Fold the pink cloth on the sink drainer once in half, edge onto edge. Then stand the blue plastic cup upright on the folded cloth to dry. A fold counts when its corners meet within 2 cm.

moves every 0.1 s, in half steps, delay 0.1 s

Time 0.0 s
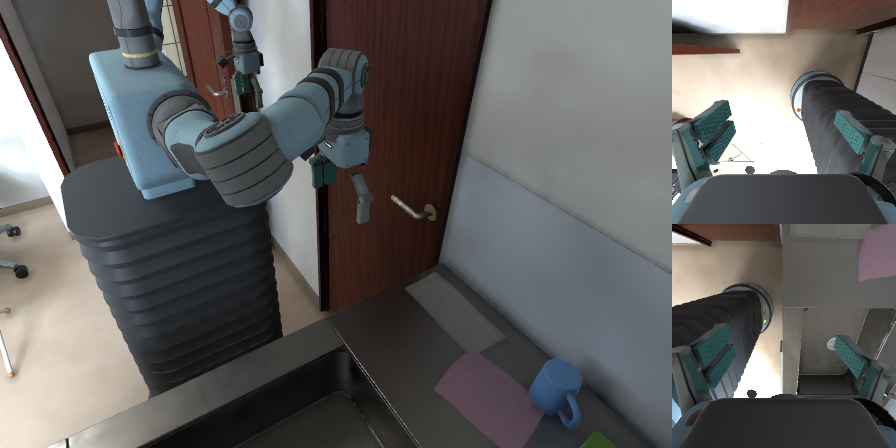C539 R504612402500600500553500415120e477560349 L434631561500600500552500415120e392532550

hold
R501502506503500499500
R506510523512500501500
R513522552527502504500
R522530585546504507500
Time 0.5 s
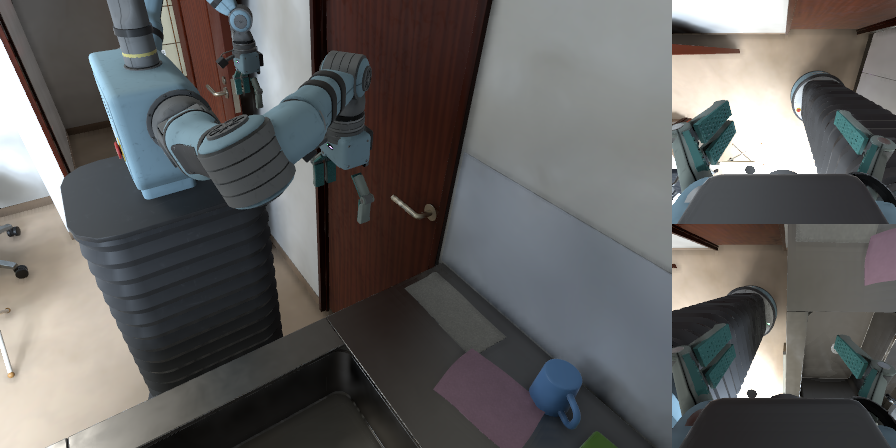C539 R505614406499600506553505415120e478561349 L434631561500600500552500415120e392532550

R530532615562508508500
R542528637577516511500
R556518645589528512500e530614501
R573506637595540514500e517636504
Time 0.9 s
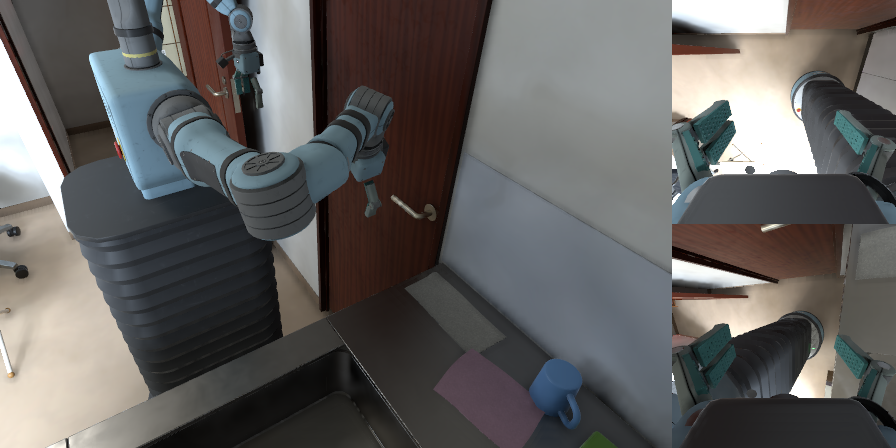C539 R510621427494590544545542421120e484573350 L434631561500600500552500415120e392532550

R595500616597554513500
R617504577594568515500
R627520526584578516500
R622544477570584514500
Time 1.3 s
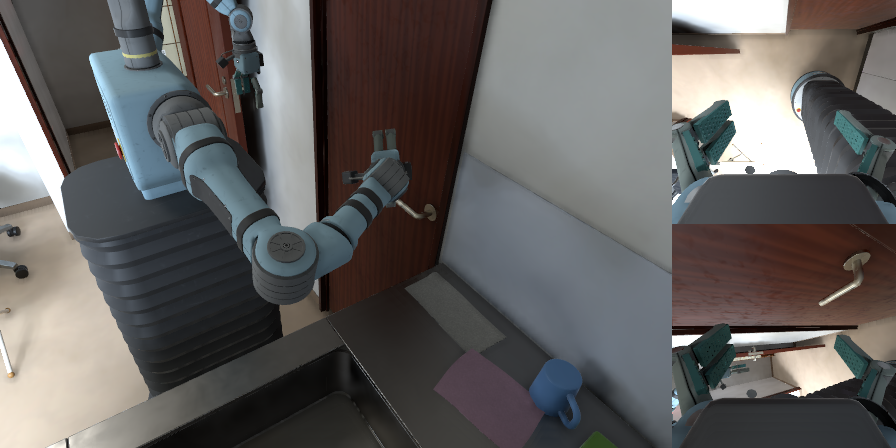C539 R532623451517535592509592463120e484603351 L435631561500600500552500415120e392532550

R609566436558588515500
R586582406545586516500
R557586396530576513500
R532580401519562511500
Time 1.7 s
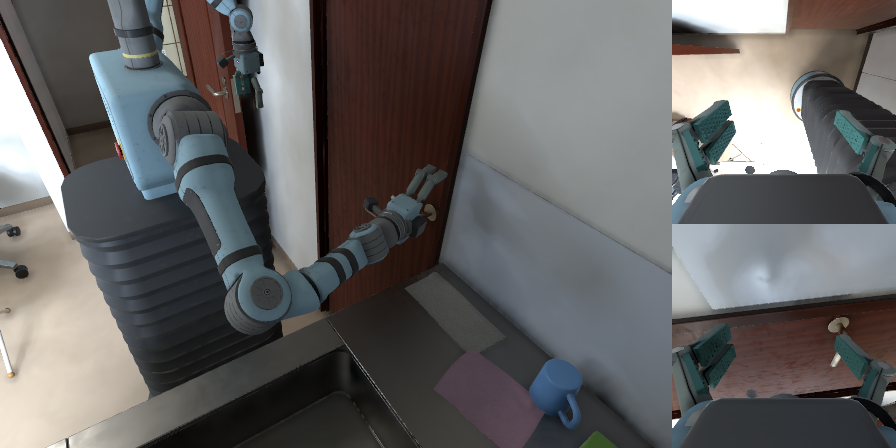C539 R552635440562507578488599501120e472624354 L435631561500600500552499415120e392533550

R518566418512546508500
R506540448505528506500
R503520475
hold
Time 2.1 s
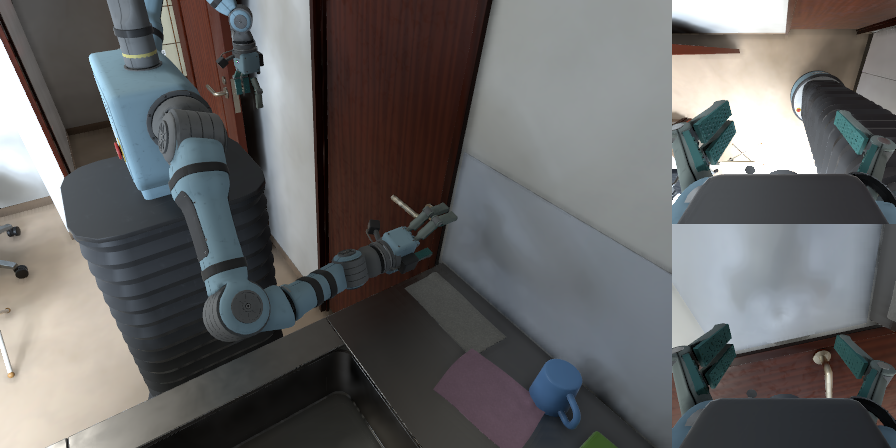C539 R556648424584505554484597516120e463631355 L434631561500600500552500415120e392533550

hold
R500500500500502500500
R502500497501504498460
R507496486509512501500
